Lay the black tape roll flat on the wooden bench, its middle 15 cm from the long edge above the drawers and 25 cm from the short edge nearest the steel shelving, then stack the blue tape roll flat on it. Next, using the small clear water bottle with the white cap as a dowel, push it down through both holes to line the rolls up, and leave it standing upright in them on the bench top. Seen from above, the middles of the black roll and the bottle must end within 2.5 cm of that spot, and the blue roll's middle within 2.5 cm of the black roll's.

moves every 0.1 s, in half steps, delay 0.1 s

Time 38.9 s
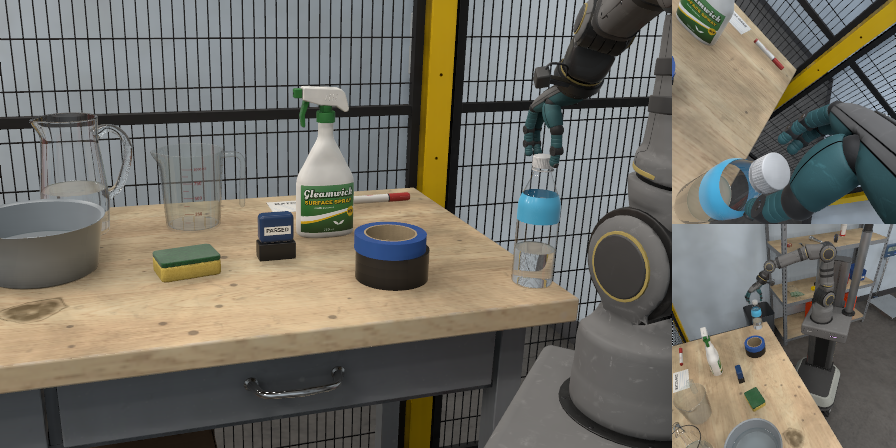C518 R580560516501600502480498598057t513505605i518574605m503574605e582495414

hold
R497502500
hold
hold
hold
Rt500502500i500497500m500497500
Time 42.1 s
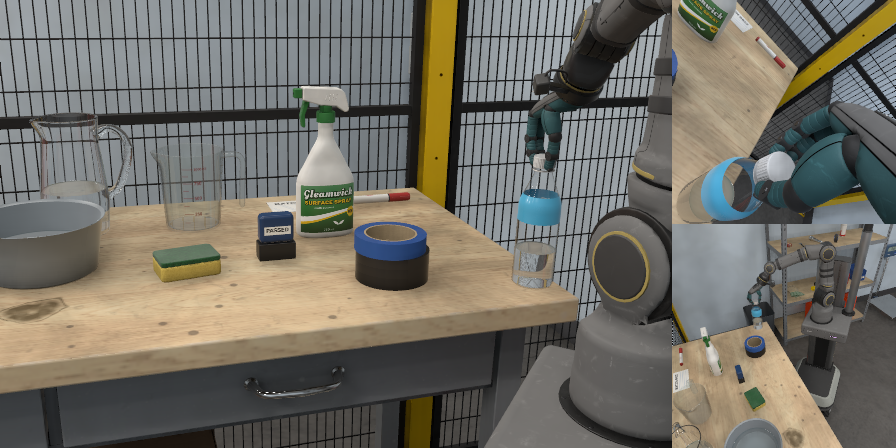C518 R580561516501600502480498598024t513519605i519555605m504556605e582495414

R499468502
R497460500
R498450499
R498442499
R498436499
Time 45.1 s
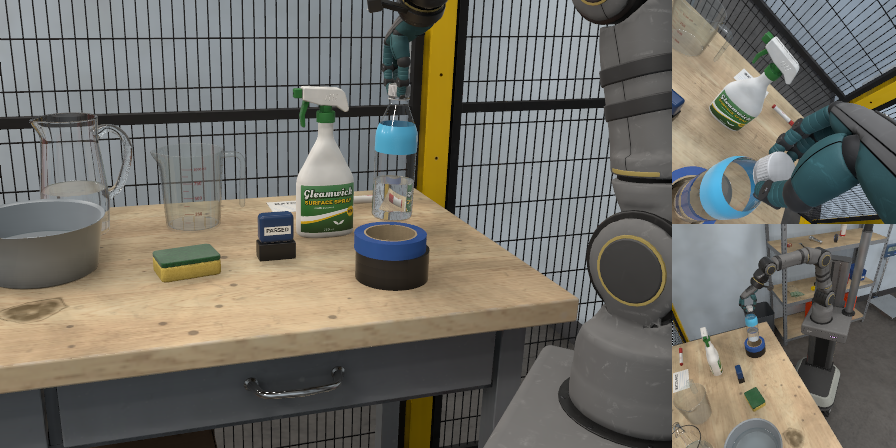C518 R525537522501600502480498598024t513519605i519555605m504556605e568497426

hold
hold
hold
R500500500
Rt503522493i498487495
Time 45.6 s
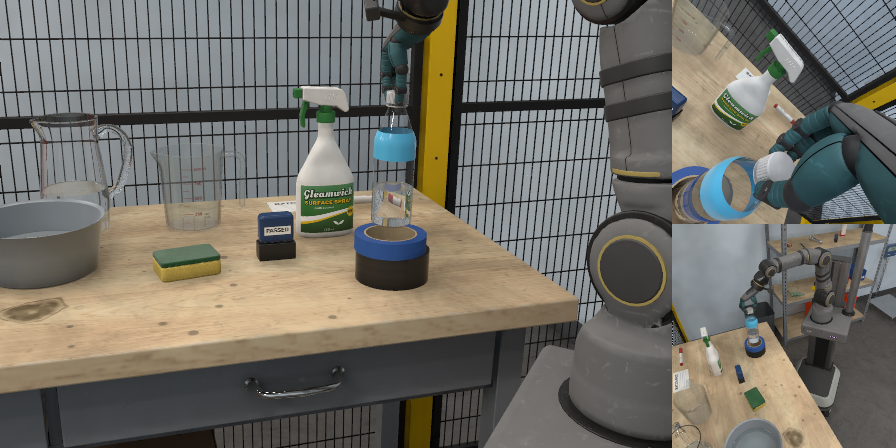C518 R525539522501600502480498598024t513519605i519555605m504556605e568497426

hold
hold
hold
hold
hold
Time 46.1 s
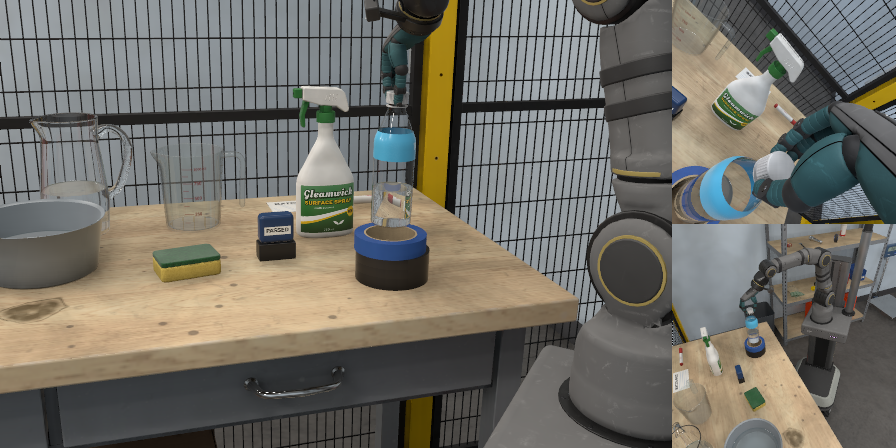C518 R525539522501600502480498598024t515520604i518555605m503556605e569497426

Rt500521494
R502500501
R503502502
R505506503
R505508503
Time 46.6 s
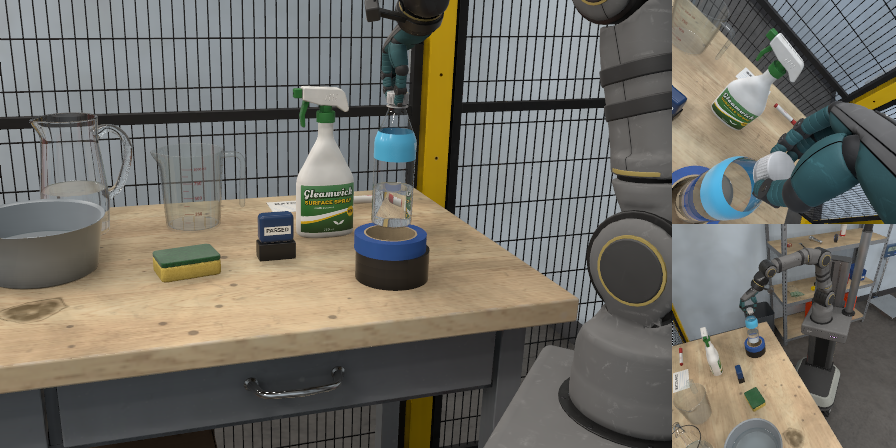C518 R525539522501600502480498598024t514519605i518555605m503556605e569497426

R503510502
R500512503
R500512503
R499514502
R500514500
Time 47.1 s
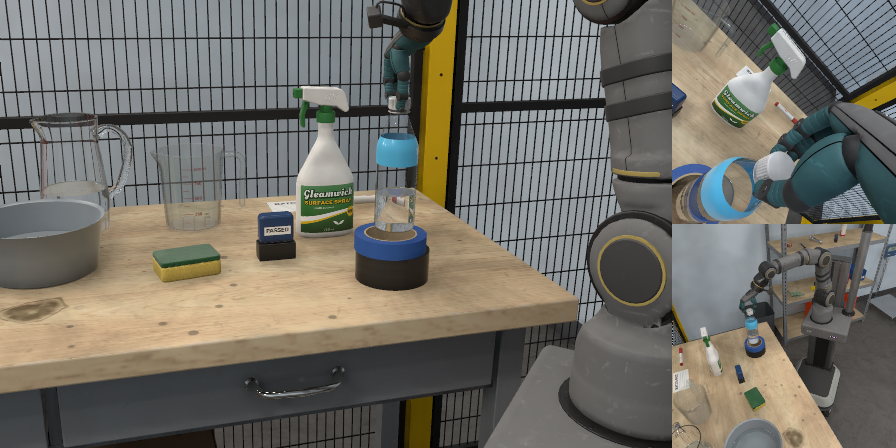C518 R526541522501600502480498598024t514519605i518555605m503556605e569497426

R500514500
R500512500
R500512500
R500514500
R500514500
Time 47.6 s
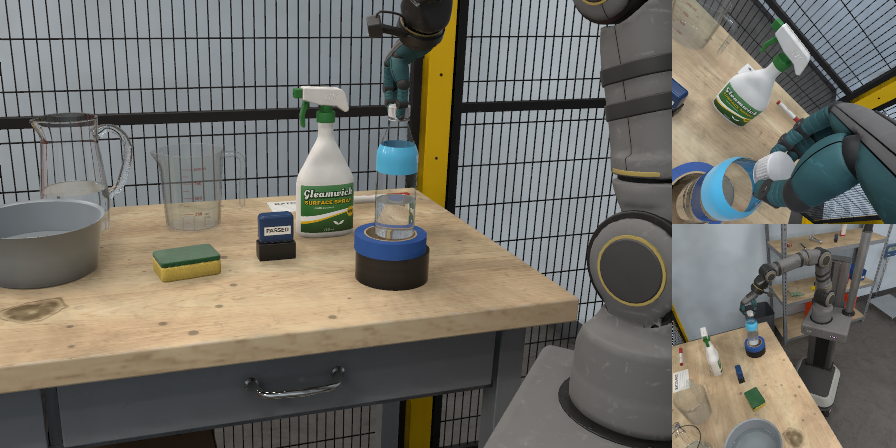C518 R526545522501600502480498598024t514519605i518555605m503556605e569497426

R500514500t499521494
R502512501
R502514501
R502514501
R499514502
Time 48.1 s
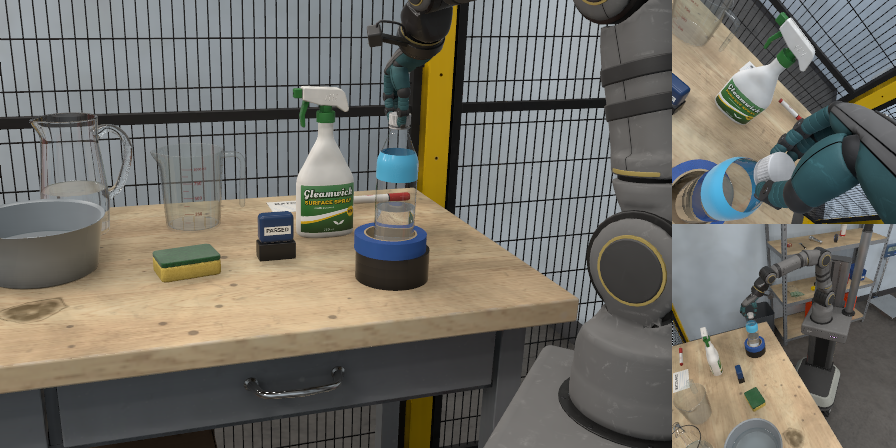C518 R526548522501600502480498598024t512519605i518555605m503557606e569497426

R499512502
R497512500
R498512499
R498514499
R500514500
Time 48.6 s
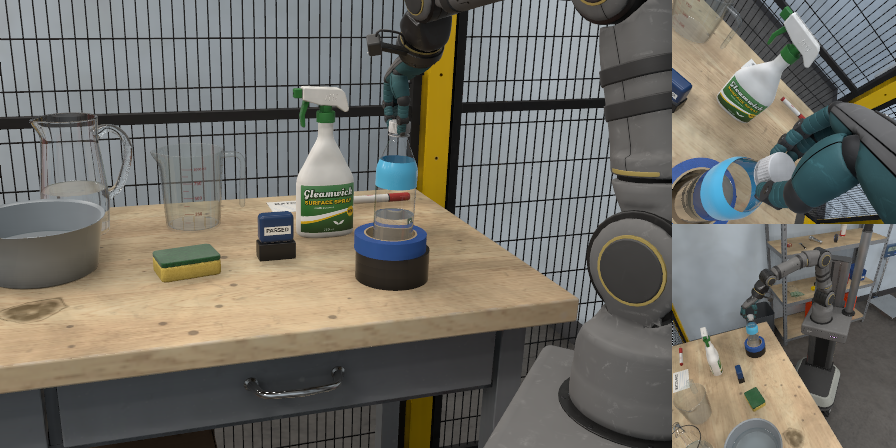C518 R526550522501600502480498598024t512519605i518555605m503557606e568497426

R499512502t502521494
R499512502
R499512502
R499514502
R502514501
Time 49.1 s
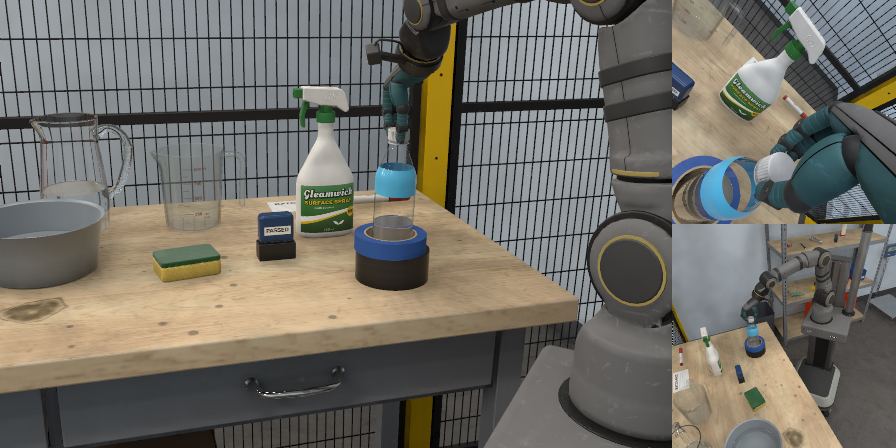C518 R526553522501600502480498598024t512519605i518555605m503557606e568497426

R502514501
R502512501
R500512500
R500514500
R500514500
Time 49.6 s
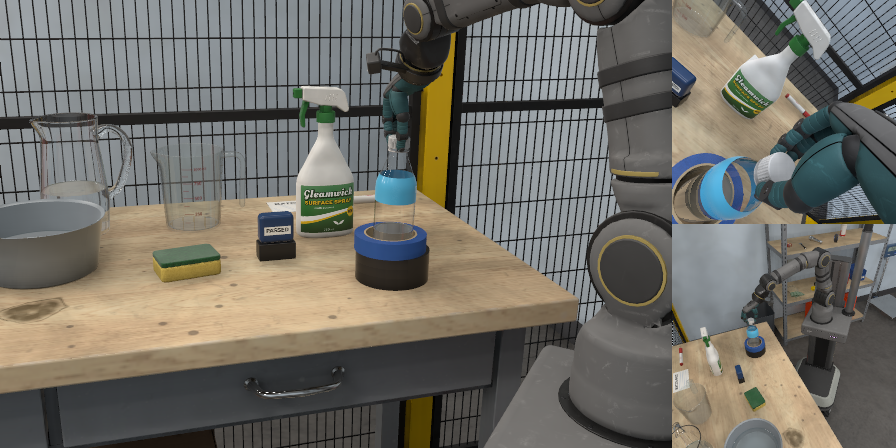C518 R526556522501600502480498598024t512519605i518555605m503556606e568497427

R500514500
R499512502t503522494i499487496
R499512502
R500512500
R500510500
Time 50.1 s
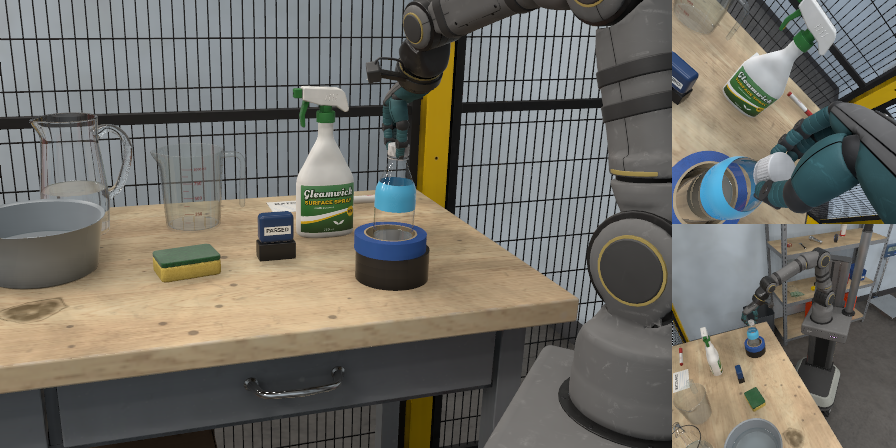C518 R526559522501600502480498598024t513519605i517555605m503556606e568497427

R500508500
R500506500
R500506500
R500506500
hold
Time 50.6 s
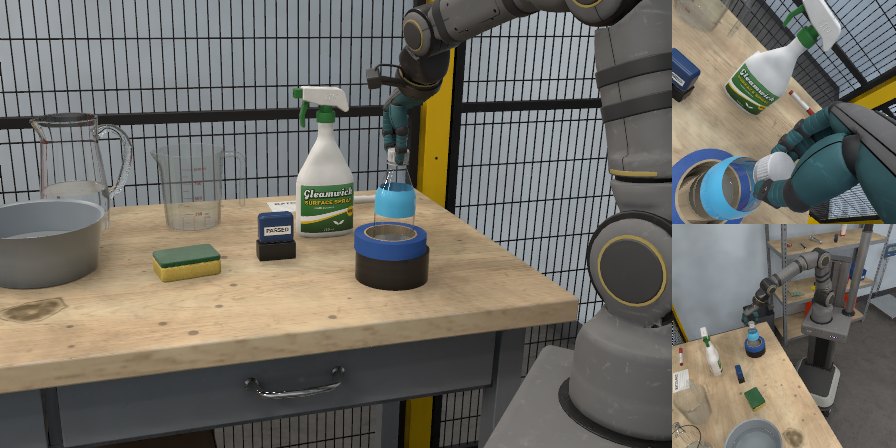C518 R526561522501600502480498598024t513519605i517555605m503556606e568497427

hold
R500502500
hold
Rt500521494
hold
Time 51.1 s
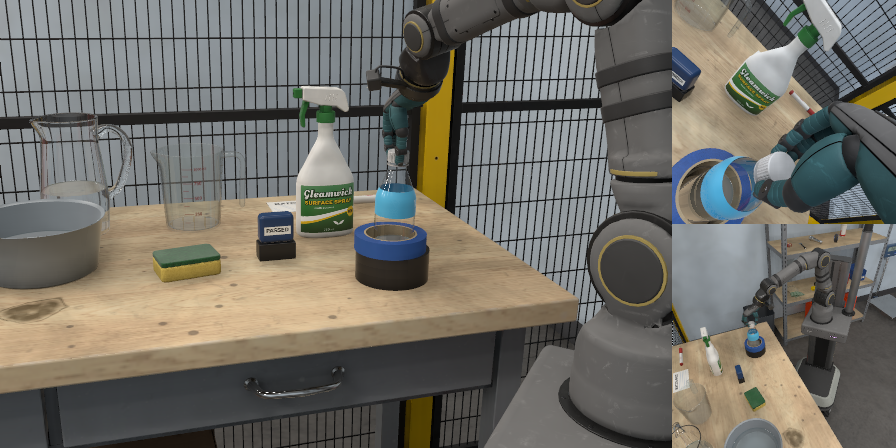C518 R526561522501600502480498598024t513519605i517555605m503556606e567497427

hold
Rt500512497i500492498m500495498
Rt500501500i500499500m500499500
Rt500499500i500501500m500501500
Rt500499500i500502500m500502500
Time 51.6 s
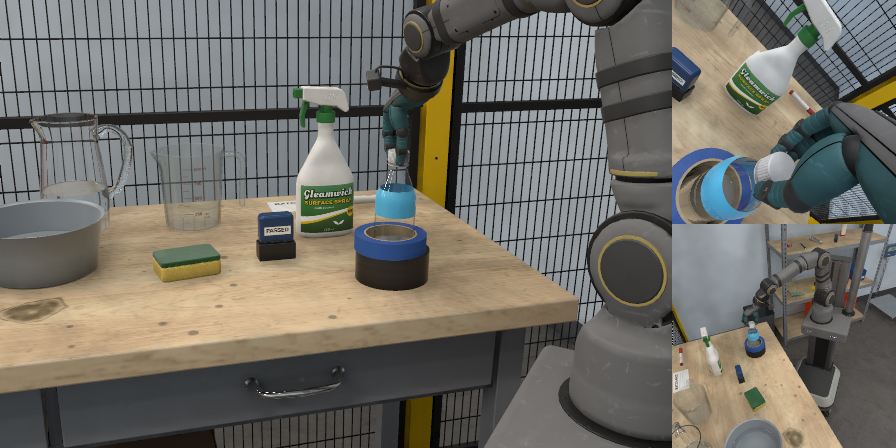C518 R526561522501600502480498598025t513518605i517555605m503557606e567497427

Rt500499500i500502500m500503500
Rt500498500i500503500m500503500
Rt500493500i500509500m500508500
Rt500489500i500514500m500512500
Rt500486500i500517500m500516500
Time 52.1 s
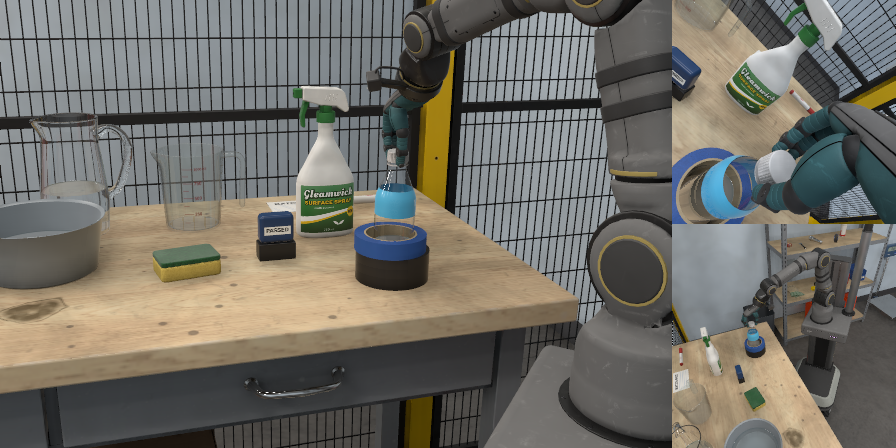C518 R526561522501600502480498598033t513515605i517560606m503561606e567497427

Rt500488500i500514500m500513500
hold
hold
hold
hold
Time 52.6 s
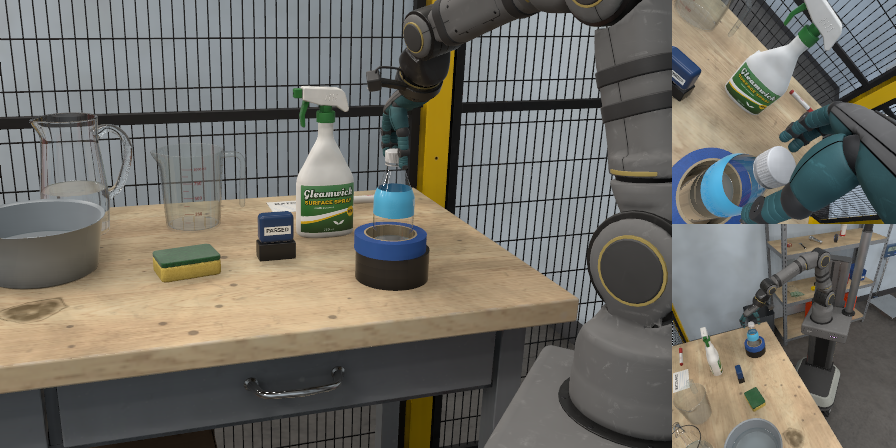C518 R526561522501600502480498598066t513500605i517579606m503578606e567497427

R499494502t500498500i500502500m500503500
R497486500t500496500i500504500m500505500
R497472500
R497458500t500496500i500503500m501504500
R500444500t500497500i500503500m501503500
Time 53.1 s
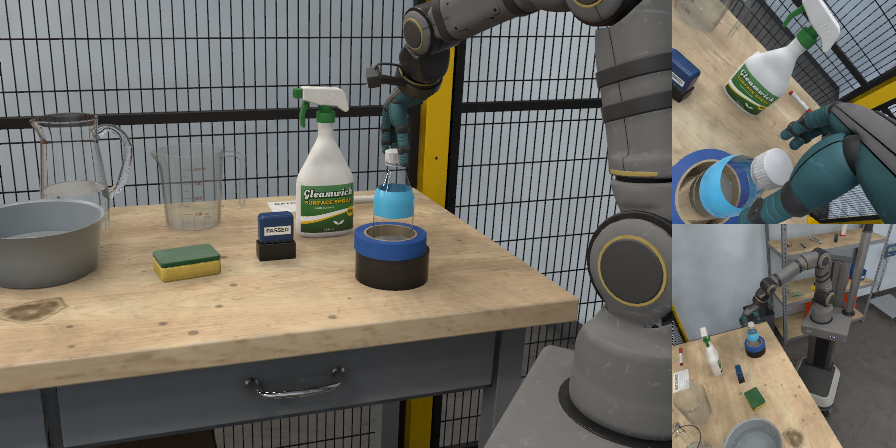C518 R526559522501600502480498598074t513496605i517583606m503583606e568497427

R501432498t500497499i500504499m500504499
R501422491500498500500t500497499
R504418481500496500500t500497499i500502499m500504499
R507426459500492500500t500496499i500504499m500504500
R514438436500488500500m500503500
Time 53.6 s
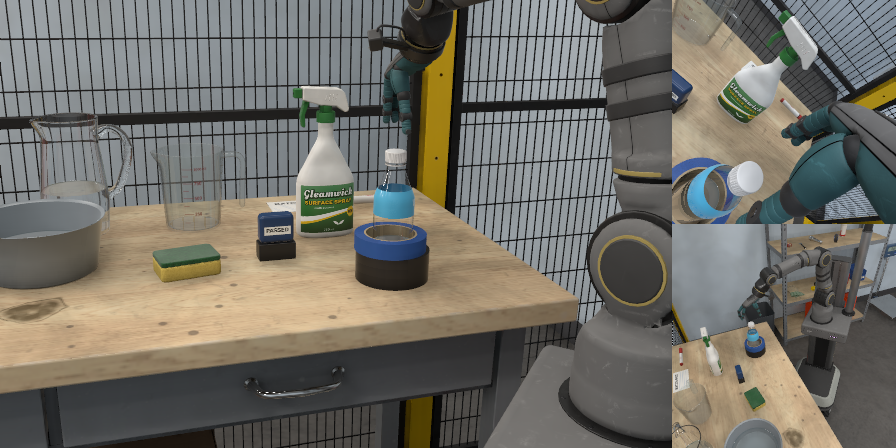C518 R526547521501600502479498598081t513492604i517584606m503587605e569497425

R516454418498486499500
R519468408498484499500
R517478404498484499500
R517482404498484499500
R518484410498486499500e550504430
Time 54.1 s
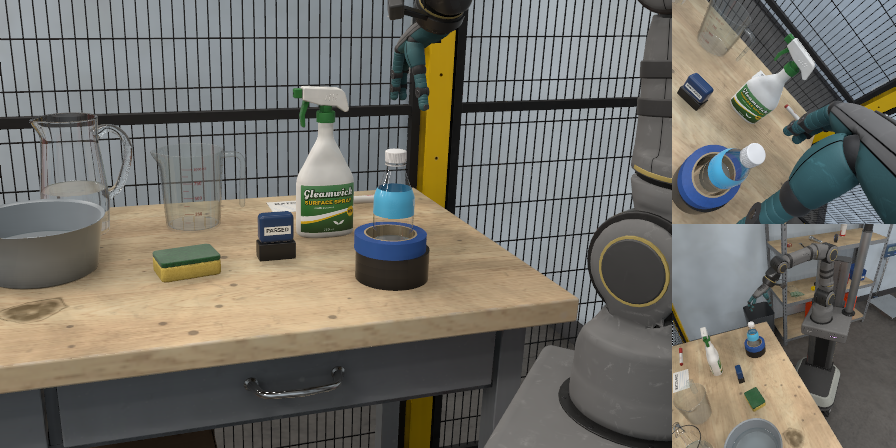C518 R529537506501600502470498596081t513489603i517588605m503590605e579495413

R516486418497488500500
R515490430497490500500
R512492442498490499500
R509494457
R505496469500494500500
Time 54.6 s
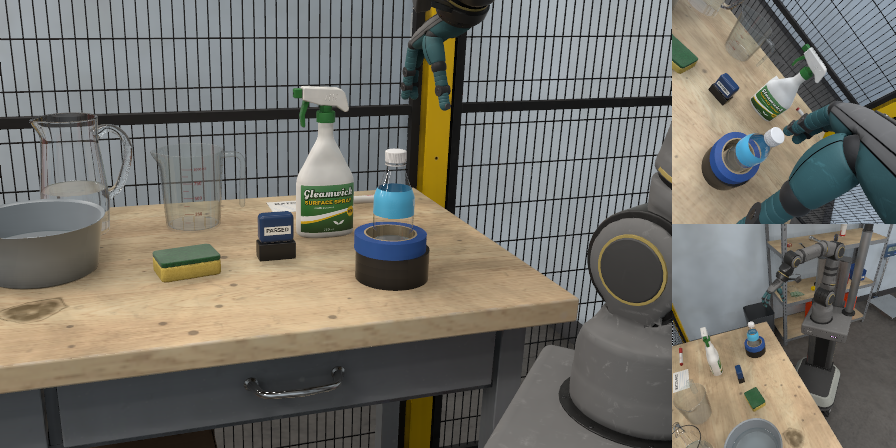C518 R532535490500600502463498593081t513489603i517588605m503590605e588496401

hold
R500498493
hold
hold
hold
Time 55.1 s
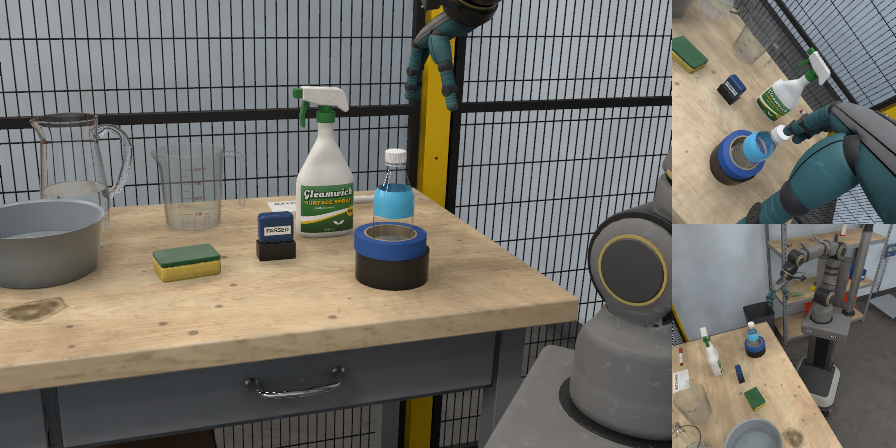C518 R533534486500600502460498592081t513489603i517588605m503590605e590497398

hold
hold
hold
hold
hold
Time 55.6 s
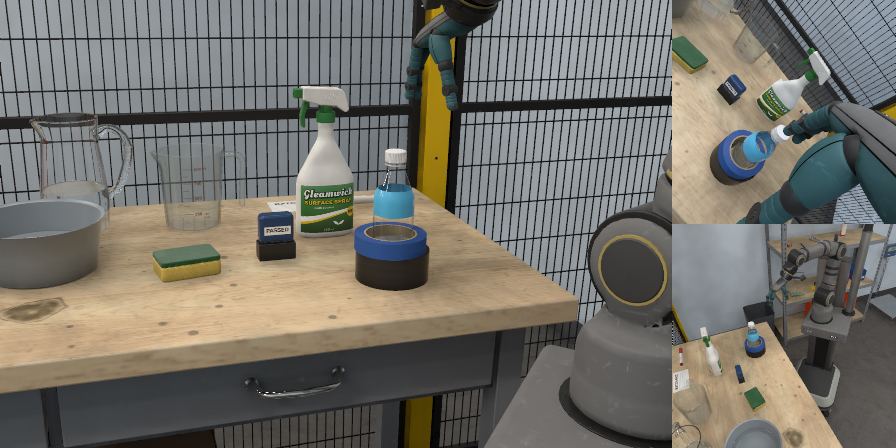C518 R533534486500600502460498592081t513489603i517588605m503590605e590497398

hold
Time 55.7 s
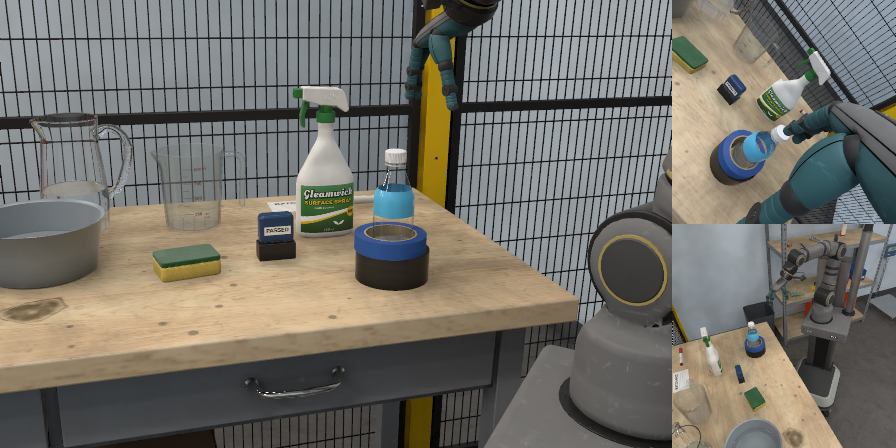C518 R533534486500600502460498592081t513489603i517588605m503590605e590497398

hold
hold
hold
hold
hold
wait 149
done
